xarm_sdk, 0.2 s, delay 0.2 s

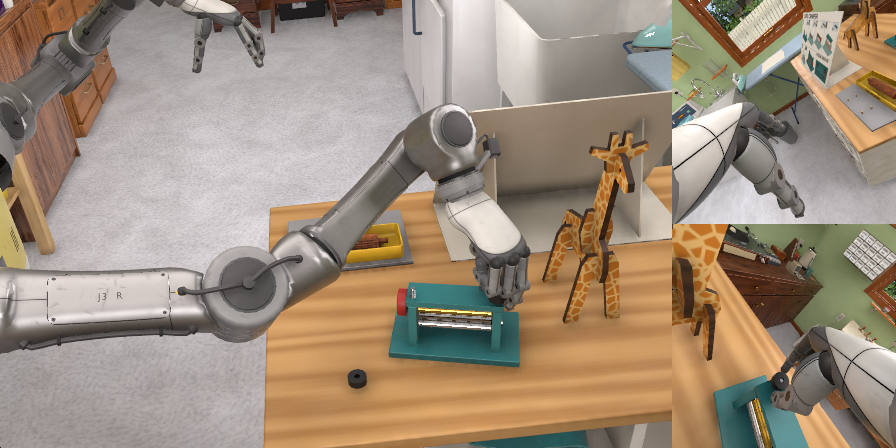R 815 -168 112, 0 1 -100, 35 -94 -1, 18, tips 15 26 134, 16 75 135, 7 46 78, -11 44 70. L 490 464 266, 0 0 -100, -100 0 0, 104, tips 9 10 133, 25 -112 135, 6 -113 135, -11 -113 131. Camera 510 -903 758, 10 83 -55, 98 -17 -8
right.set_servo_cartesian([815.2, -167.9, 112.0, -179.6, -0.1, 20.2])
right.set_gripper_position(148)
right.move_thumb(14.6, 26.5, 134.1)
right.move_index(16.2, 75.2, 135.1)
right.move_middle(7.2, 46.4, 77.8)
right.move_ring(-10.7, 43.5, 70.5)
left.set_servo_cartesian([490.1, 463.9, 265.9, 179.9, -0.1, -90.0])
left.set_gripper_position(850)
left.move_thumb(8.8, 9.9, 133.1)
left.move_index(24.9, -112.5, 134.8)
left.move_middle(6.5, -112.6, 135.3)
left.move_ring(-11.4, -113.3, 131.3)

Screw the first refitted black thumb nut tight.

right.set_servo_cartesian([815.5, -168.4, 112.3, -179.3, 0.0, 43.0])
right.move_thumb(14.9, 26.2, 134.1)
right.move_index(15.9, 75.4, 135.1)
right.move_middle(7.1, 46.2, 79.0)
right.move_ring(-10.8, 43.6, 70.5)
left.set_servo_cartesian([490.1, 463.5, 266.1, 179.8, -0.2, -90.0])
